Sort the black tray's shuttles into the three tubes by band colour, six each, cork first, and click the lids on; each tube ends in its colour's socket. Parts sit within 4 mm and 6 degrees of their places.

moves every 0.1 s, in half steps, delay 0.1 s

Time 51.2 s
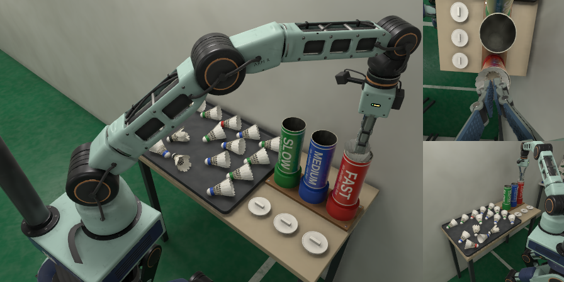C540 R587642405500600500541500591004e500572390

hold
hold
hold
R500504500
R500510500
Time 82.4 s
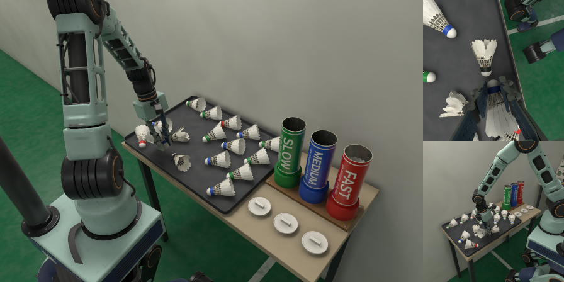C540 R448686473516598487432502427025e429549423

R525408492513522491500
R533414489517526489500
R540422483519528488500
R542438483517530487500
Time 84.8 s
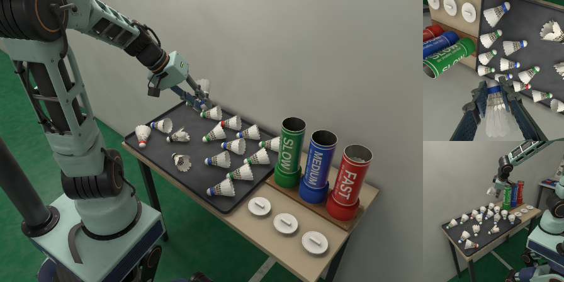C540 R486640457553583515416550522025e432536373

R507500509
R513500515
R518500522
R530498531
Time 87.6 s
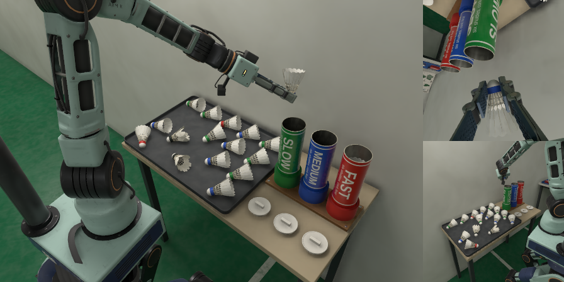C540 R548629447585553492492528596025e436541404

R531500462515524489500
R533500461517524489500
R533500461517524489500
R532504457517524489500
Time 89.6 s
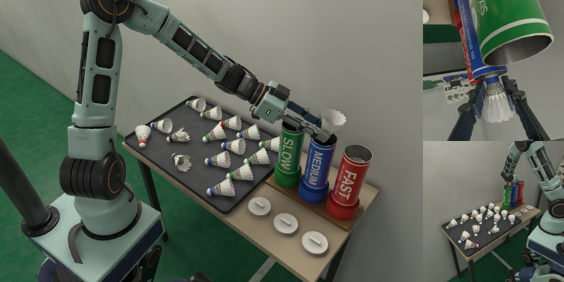C540 R567642423585544470533500594049e445552424

hold
hold
hold
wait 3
R500494502
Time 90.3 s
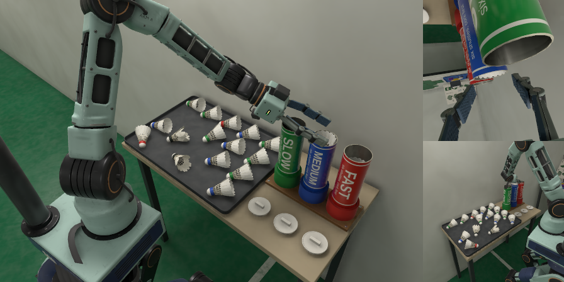C540 R567642423585544470533500594076e445552424

R498488502
R494478505
R487472511
R474470522500498504500
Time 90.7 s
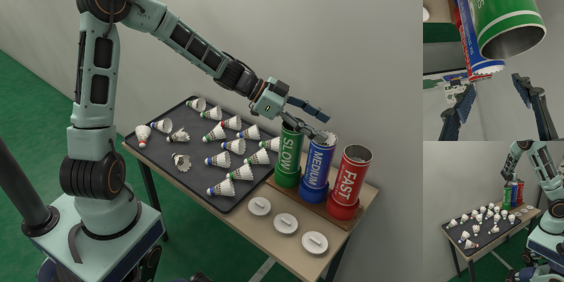C540 R565638424585544470533500594076e444549421

R461474535499496508500
R446480548501494514500
R435490555500492518464
R429500560498490524500
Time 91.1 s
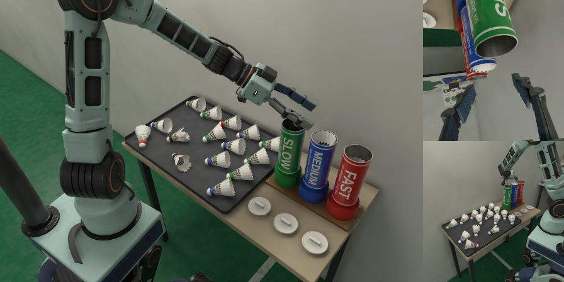C540 R554633434582552475528503596074e439544412

R424506566497486530500
R424510566499486534500
R429514560499486534500
R433518559499484534500
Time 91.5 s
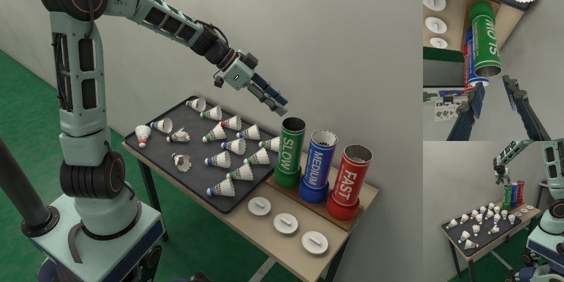C540 R538635447570569482517509598040e438541405

R435520557499484536500
R437520553499486536500
R440524551499486534500
R440526551501484534500
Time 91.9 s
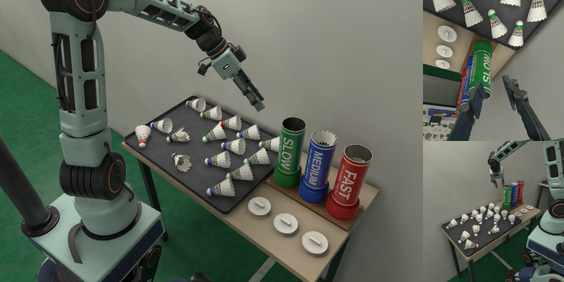C540 R524640459552585488502513599040e439542405

R442526549501484534500
R444528549499484534500
R444532549499486534500
R442534547499486534500
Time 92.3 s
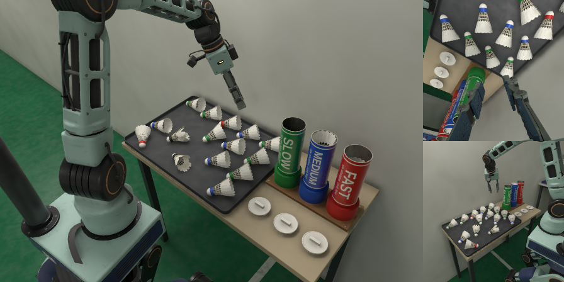C540 R511646470530595492488512598040e443544410

R442536545499484534500
R442544549499484536500
R441550551501486536500
R442556549501486532500
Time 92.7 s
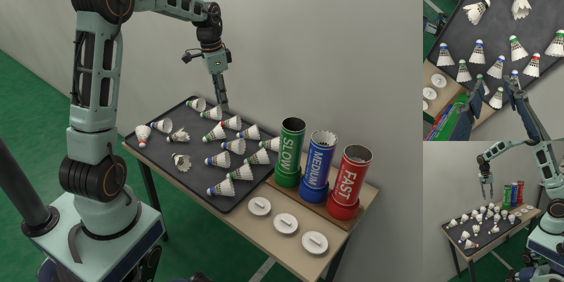C540 R498655480506600493474508596040e449549418

R440566547499486532500
R446578544499488530500
R457584537500490524500
R470584524501492516500
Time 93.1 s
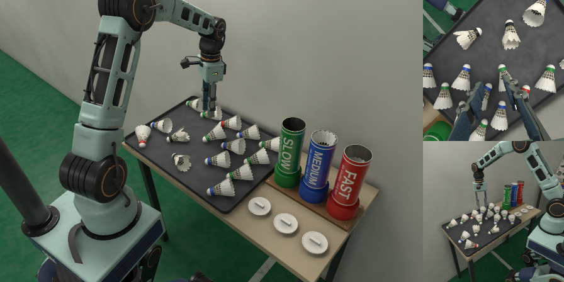C540 R487670489486599492464503593040e456559429

R481584514501494510500
R493572507501498506500
R498562504502500502500
R500550502
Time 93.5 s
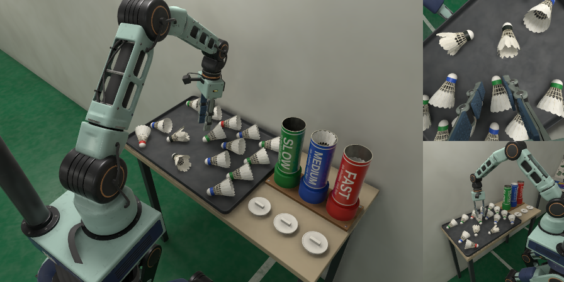C540 R484686492481598491461501592040e461567436

R500546500
R500542500
R500540500
R500540500
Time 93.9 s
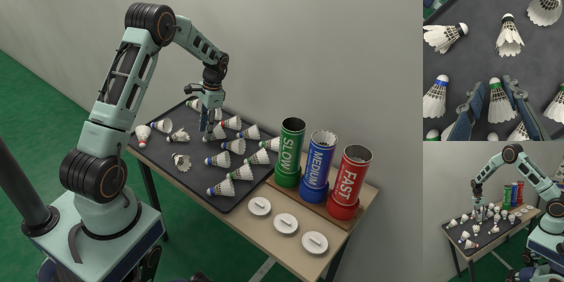C540 R484696492481598491461500592040e463571439

R502536500
R502528500
R500516500
hold
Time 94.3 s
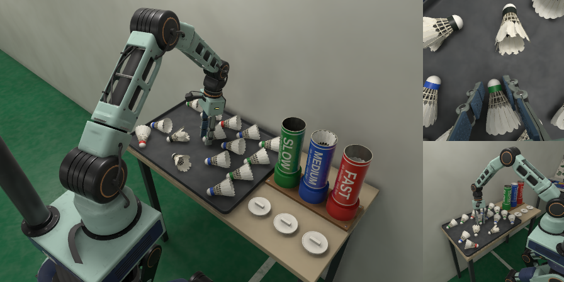C540 R484702492481598492461500592040e464575441

R500502500
hold
R500500500500500500481
hold
hold
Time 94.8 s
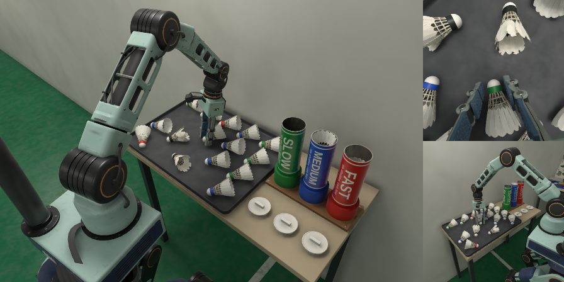C540 R484702492481598492461500592034e464575441

hold
hold
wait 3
R500494500
R500488500
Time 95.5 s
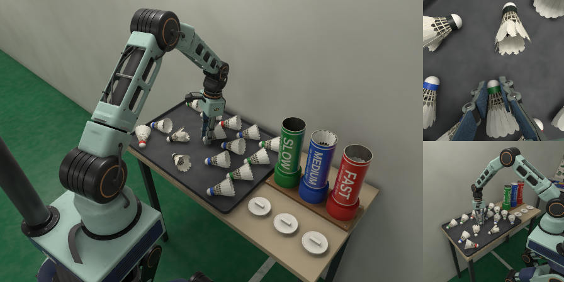C540 R484702492481598492461500592025e464574441

R500476500
R500466500
R500450500
R500438500
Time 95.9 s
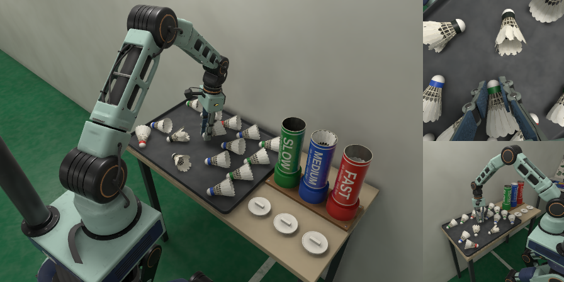C540 R484695492481598492461500592025e463571439

R502424498500502496500
R506416495499504490500
R513408491500508482500
R521402486498512476500
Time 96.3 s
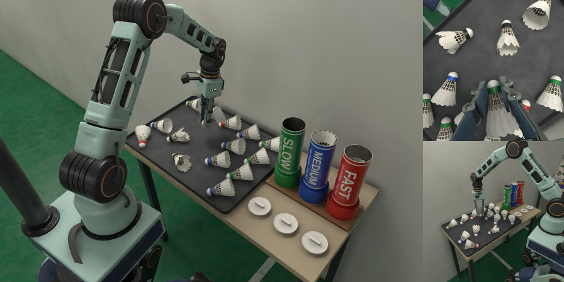C540 R486676491488599493465502594025e456560431

R524408480498514472500
R528416478499516468500
R534426473499516468500
R539436471499516468500
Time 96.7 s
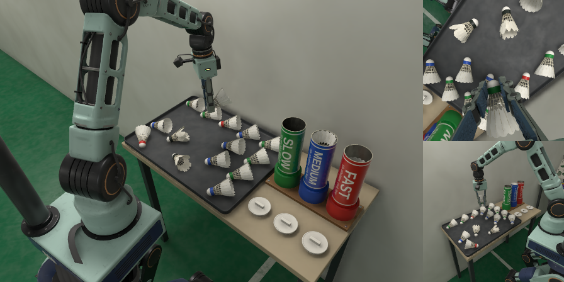C540 R492658486510599493477509597025e445550422

R541444469499516468500
R541448467499516466500
R543454465499516466500
R545456466499516466500
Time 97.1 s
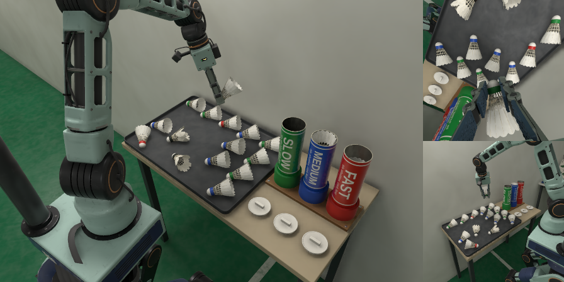C540 R501646479533594491492513599025e438545415

R545460464499516468500
R545464462499516466500
R548468460499516466500
R550470460499516466500
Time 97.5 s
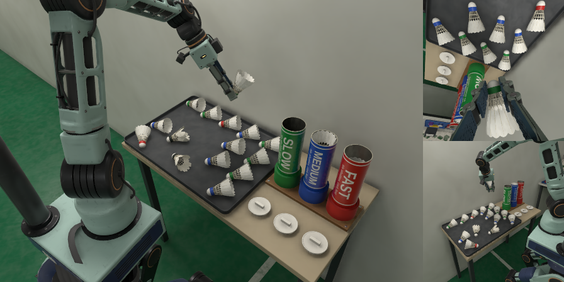C540 R511638471553583486506513599025e434543411

R556472457499518466500
R556476453499516468500
R560480451499516468500
R562484449499516466500
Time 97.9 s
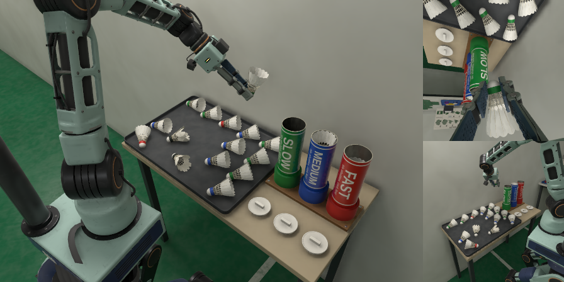C540 R523633461570568478521510597025e432543411

R567490443499516466500
R571494440499516468500
R571502440500514472500
R567514443500510476500
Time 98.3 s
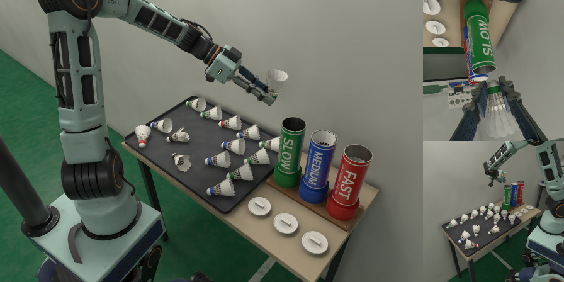C540 R538632448580551469534503594025e432546418

R556524455499506484500
R543532463499504490500
R526536476
R513534487
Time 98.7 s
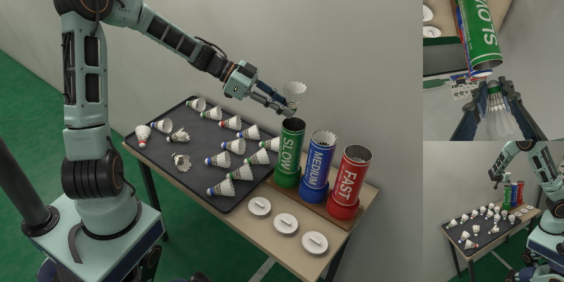C540 R548638440583543466538500593025e434551426

R506526495
R502516498
R500508500
R500502500502500500540
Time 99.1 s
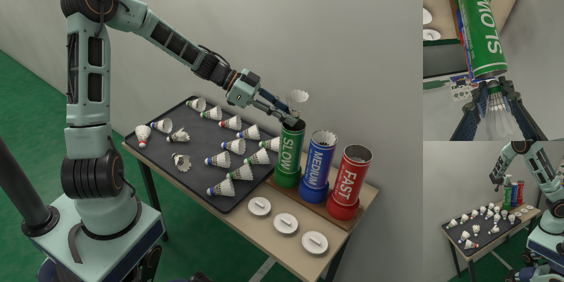C540 R549642439583543466538501593025e435553429

R500500500500500500540
R500500498500500500540
R500500500500500500539
R500500500
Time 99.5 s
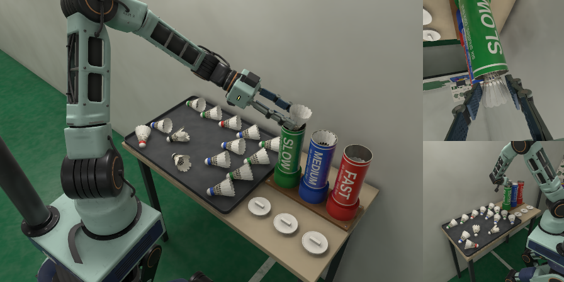C540 R549642439583543466538500593064e435553429

hold
hold
hold
R500496500
R498488502
